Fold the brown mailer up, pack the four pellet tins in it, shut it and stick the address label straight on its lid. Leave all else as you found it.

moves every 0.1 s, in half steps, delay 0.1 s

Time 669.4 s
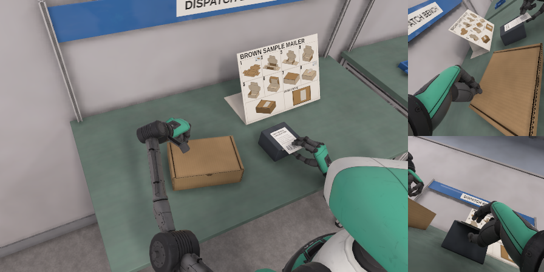C548 R601719437424526560485404523033t515522624i523571626m506571625r490540566l479539560e686667378 L496707427511598517448520417000t512447620i521458622m503444627r487449622l472447609e495685322

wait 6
Rt500503500i500496500m500497500
Rt500505500i500494500m500495500
Rt500505500i500494500
Rt500505500i500494500m500495500
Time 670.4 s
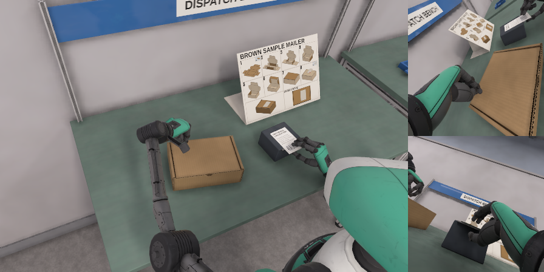C548 R601719437424526560485404523025t515526624i523566626m506567625r490540566l479539560e686667378 L496707427511598517448520417000t512447620i521458622m503444627r487449622l472447609e495685322

Rt500504500i500494500m500495500
Rt500504500i500494500m500495500
Rt500504500i500493500m500495500
Rt500505500i500493500m500495500
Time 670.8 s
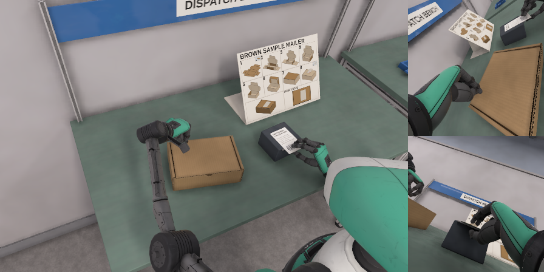C548 R601719437424526560485404523014t516531624i523559626m506562625r490540566l479539560e686667378 L496707427511598517448520417000t512447620i521458622m503444627r487449622l472447609e495685322

Rt499505500i500493499m500495500
Rt499505500i500494499m500495500
Rt500505500m500495500
Rt500505500i500499500m500495500
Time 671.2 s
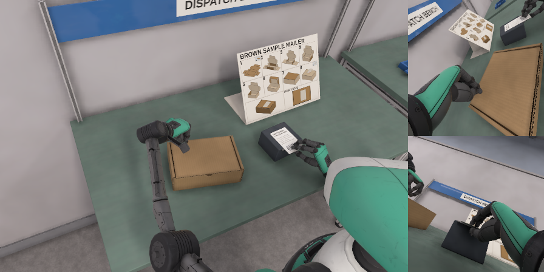C548 R601719437424526560486404523002t515537625i524553626m506556625r490540566l479539560e686667378 L496707427511598517448520417000t512447620i521458622m503444627r487449622l472447609e495685322

Rt500505500m500495500
Rt500503500i500498500m500499500
Rt501507497i499495498m499496497r500500499l500500499
Rt501512495i498492497m499493496r500500497l500500497
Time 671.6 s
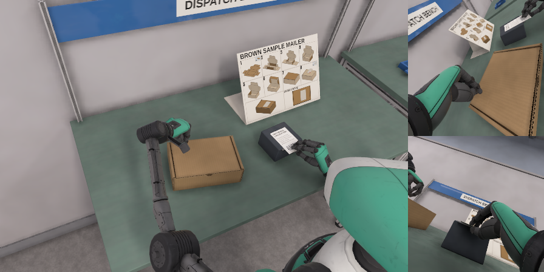C548 R601719437424526560486404523000t515540625i524553626m507555626r490540566l479539560e686667378 L496707427511598517448520417000t512447620i521458622m503444627r487449622l472447609e495685322

Rt502516493i497490496m499491495
Rr500500497
Rr500500497l501500497
Rr500500497
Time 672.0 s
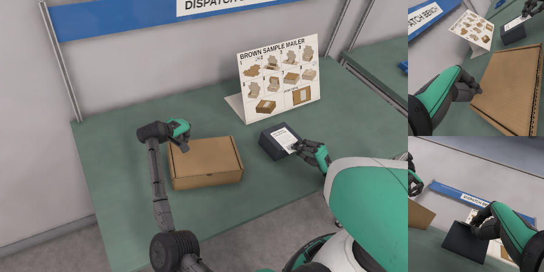C548 R601719437424526560486404523000t515541624i523552626m506554625r490540563l479539557e686667378 L496707427511598517448520417000t512447620i521458622m503444627r487449622l472447609e495685322

Rr500500497
Rr500500497l500500498
hold
Rr500501497l500501498
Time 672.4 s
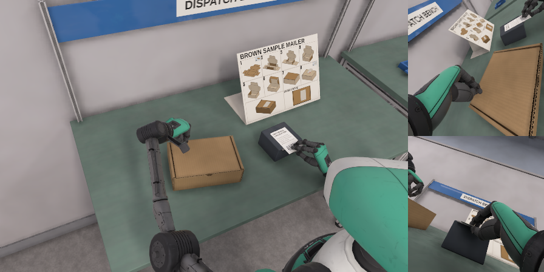C548 R601719437424526560486404523000t515541624i523552626m506554625r491540559l479539553e686667378 L496707427511598517448520417000t512447620i521458622m503444627r487449622l472447609e495685322

hold
hold
R503496499r499501499l500501499
R503492499
R503488499
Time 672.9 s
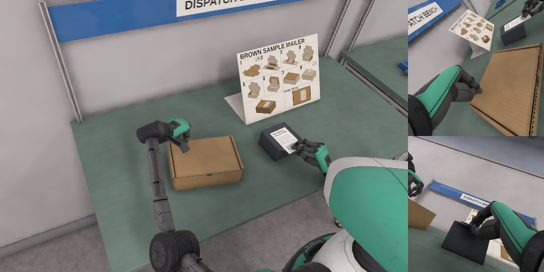C548 R601719437424526560485404523000t515541624i523552626m506553625r490541557l479541552e687666378 L496707427511598517448520417000t512447620i521458622m503444627r487449622l472447609e495685322

R500488500i498490496r500501499l500501499
R501488498
R501488498
R501488498498500499500
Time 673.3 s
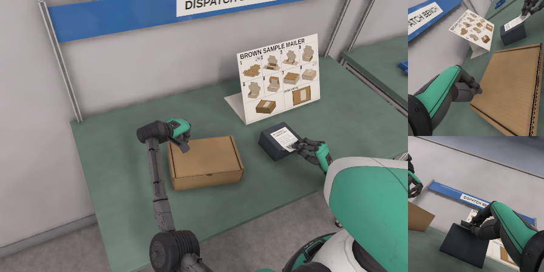C548 R601717437424526560485404524000t515541624i524551626m506553625r490542556l478542551e687664378 L496707427511598517448520417000t512447620i521458622m503444627r487449622l472447609e495685322

R500486500
R500486500498500499500
R498488499498500499500
R498488499498500499500t501515494m500494497r500501500
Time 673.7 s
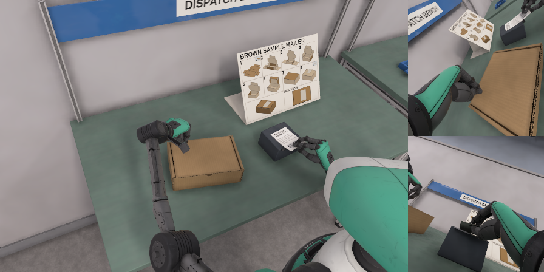C548 R601714436424528559485404525000t515541624i524551626m506553625r490542556l478542551e688661378 L496707427511598517448520417000t512447620i521458622m503444627r487449622l472447609e495685322

R500486500498500499500
R500486500498500499500
R500486500498500499500
R500486500498500499500
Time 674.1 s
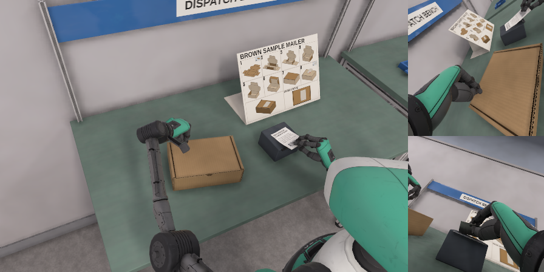C548 R601712437425529559484405527000t515541624i524551625m507553625r490543556l478542551e688658378 L496707427511598517448520417000t512447620i521458622m503444627r487449622l472447609e495685322

R501486498496500499500
R501486498
R499488497499500497500
R499488497499500497500
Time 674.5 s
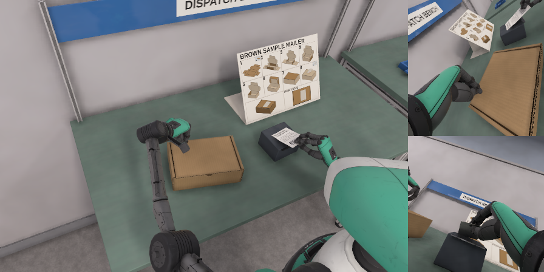C548 R600709436425531559483406528000t515541624i524551625m507553625r490543556l478542551e689655378 L496707427511598517448520417000t512447620i521458622m503444627r487449622l472447609e495685322

R500486500
R500488500498500499500
hold
hold
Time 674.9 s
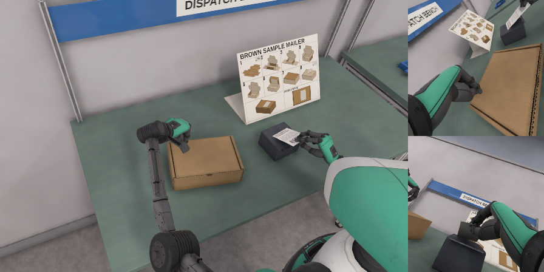C548 R600707436425532558482406529000t515541624i524551625m507553625r490543556l478542551e689652378 L496707427511598517448520417000t512447620i521458622m503444627r487449622l472447609e495685322

hold
hold
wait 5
Rt502514494i497490495
hold
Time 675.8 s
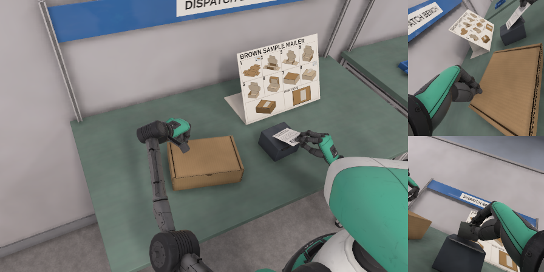C548 R600707436425532558482406529000t515541624i524550625m507553625r490543556l478542551e689652378 L496707427511598517448520417000t512447620i521458622m503444627r487449622l472447609e495685322

hold
hold
hold
hold
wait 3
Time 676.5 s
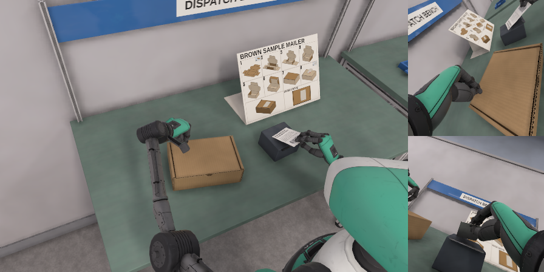C548 R600707436425532558482406529000t515541623i524550625m507553625r490543556l478542551e689652378 L496707427511598517448520417000t512447620i521458622m503444627r487449622l472447609e495685322

hold
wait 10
R493480497
R485464494499502502500
R470464490499504502500
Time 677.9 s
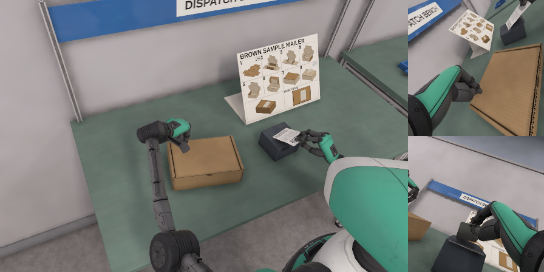C548 R599704436425532559483406530000t515541623i524550625m507553625r490543556l478542551e689650378 L496707427511598517448520417000t512447620i521458622m503444627r487449622l472447609e495685322

R458474487501506503500
R450480484501506503500
R449484482501506503500t503515494
R444488480499508502500
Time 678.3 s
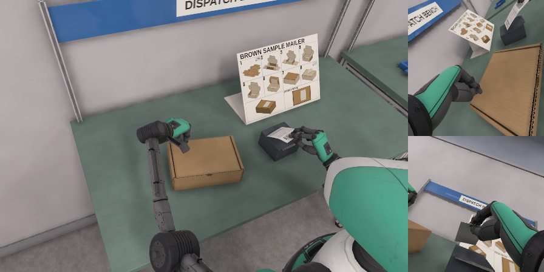C548 R590699433428531562486406530000t515541623i524550625m507553625r490543556l478542551e689654378 L496707427511598517448520417000t512447620i521458622m503444627r487449622l472447609e495685322

R437492479501510503500
R434494478501508503500
R434496478501508503500
R434494478500508504500
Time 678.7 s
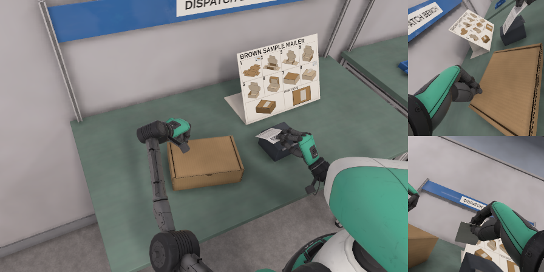C548 R576698429431529567489405530000t515541623i524550625m507553625r490543556l478542551e685667380 L496707427511598517448520417000t512447620i521458622m503444627r487449622l472447609e495685322

R434494478500510504500
R434494478501510503500
R435496478499508502500e453570505
R435498478499508504500
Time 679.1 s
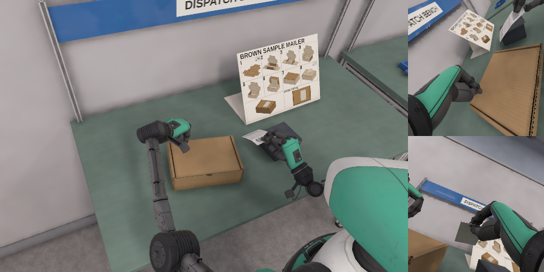C548 R563697425435527571494405531000t515541623i524550625m507553625r490543556l478542551e677683380 L496707427511598517448520417000t512447620i521458622m503444627r487449622l472447609e495685322

R434500478500508504500
R434504478501508503500
R434506478501508503500
R434504478501508503500
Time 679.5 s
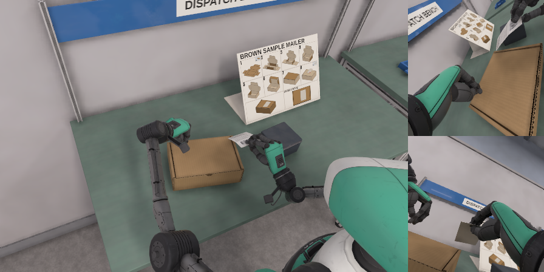C548 R549698421439526575498405531000t515541623i524550625m507553625r490543556l478542551e663697380 L496707427511598517448520417000t512447620i521458622m503444627r487449622l472447609e495685322

R434506478501508503500e424548491
R434506478499508502500
R435504480499508504500
R445506482499508504500
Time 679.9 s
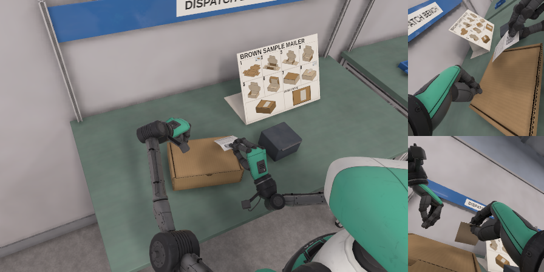C548 R535699417444524579502405531000t515541623i524550625m507553625r490543556l478542551e647707377 L496707427511598517448520417000t512447620i521458622m503444627r487449622l472447609e495684322

R457508485501506503500
R462508487502504501500
R464508488500504500500
R462508487499504502500
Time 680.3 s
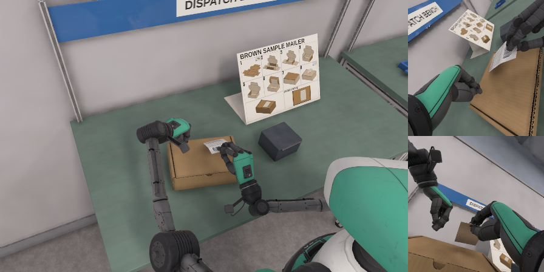C548 R527700414447523581504405530000t515541623i524550625m507553625r490543556l478542551e637711374 L496707427511598517448520417000t512447620i521458622m503444627r487449622l472447609e495684322

R464508488499504502500e455508493
R477506493
R493502497500502500500t504515495i496490496
L500498500
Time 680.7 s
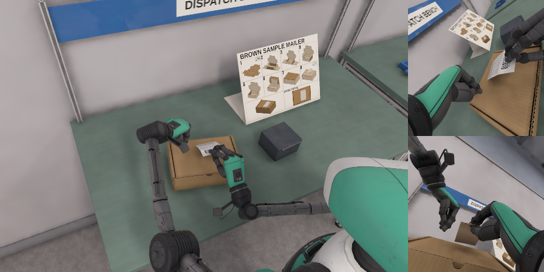C548 R521702413448523582506405530000t515541623i524550625m507553625r490543556l478542551e631712373 L495707427511598517448520417000t512447620i521458622m503444627r487449622l472447609e495685322

hold
hold
hold
hold
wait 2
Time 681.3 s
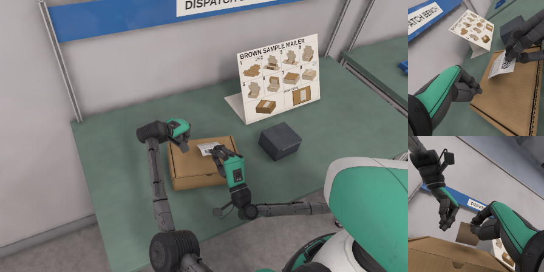C548 R522702413448523582506405530000t515541624i523550625m507553625r490543556l478542551e631712373 L496707427511598517448520417000t512447620i521458622m503444627r487449622l472447609e495684322

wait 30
R499500504499502502500
R497502507500502504500
R498502510500504504500t503514495i498490496m499494498
R498504510499504504500
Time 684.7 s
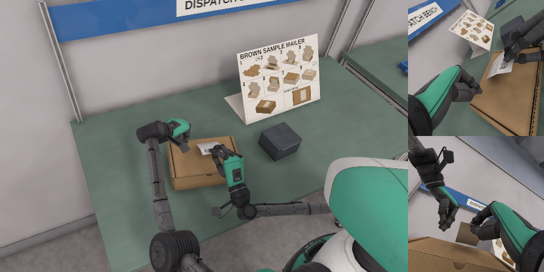C548 R521702414449522583508405530000t515541624i523550625m507553625r490543556l478542551e629713373 L496707427511598517448520417000t512447620i521458622m503444627r487449622l472447609e495684322

R497506507499502504500
R498506506
R500508504
R500508504
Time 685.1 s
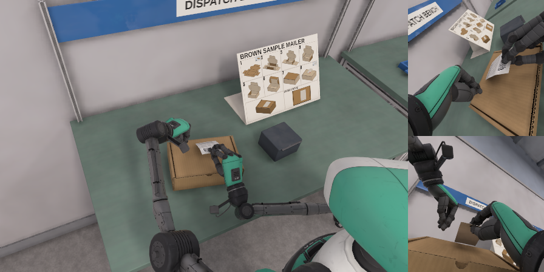C548 R521703416450521584510405530000t515541624i524550625m507553626r490543556l478542551e628713372 L495707427511598517448520417000t512447620i521458622m503444627r487449622l472447609e495684322

R500510500498500499500
R499510497494500498500
R501510496494500498500
R502508494494500500500
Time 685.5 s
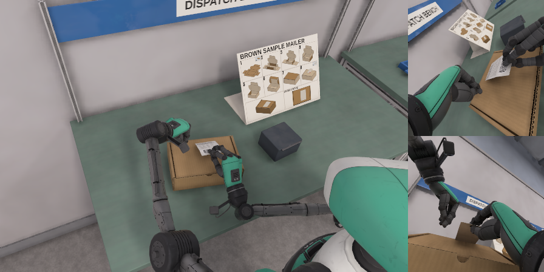C548 R521706415450524583509406533000t515541624i524550625m507553626r490543556l478542551e628713372 L495707427511598517448520417000t512447620i521458622m503444627r487449622l472447609e495684322

R502510494494500500500
R500510494494500498500
R500510496493500497500
R500508496492500499500
